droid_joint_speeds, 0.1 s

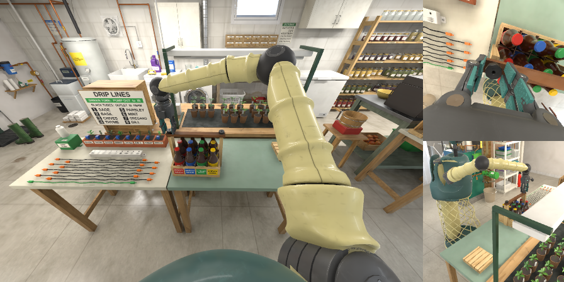R joints 120 28 56 89 -62 -74 -101, 823 -114 1075, 0 0 -100, -50 -87 0, 40. Torso joints 654. Base. Camera 128 -38 1514, 70 -34 -62, -44 -90 0

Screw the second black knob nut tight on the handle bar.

[-0.19, 0.11, 0.30, 0.00, -0.23, -0.19, -1.92, 0.64, 0.005, 0.000, 0.000, 0.00]
